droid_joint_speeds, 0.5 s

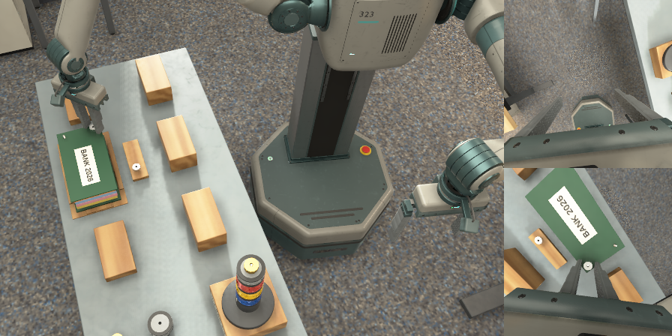R joints 2 129 -75 103 152 -31 156, 172 -765 882, 0 0 -100, -52 -85 0, 31. L joints 85 6 -62 79 79 -115 70, 639 -27 1026, 0 0 -100, 0 -100 0, 128. Torso joints 655. Base. Camera 1058 -482 1986, -54 10 -84, 12 99 4

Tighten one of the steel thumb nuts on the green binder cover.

[0.51, -0.09, -0.07, -0.01, -0.64, -0.27, -1.49, 0.76, 0.00, 0.00, 0.00, 0.00, 0.00, 0.00, 0.00, 0.00, 0.002, 0.000, 0.000, 0.000]
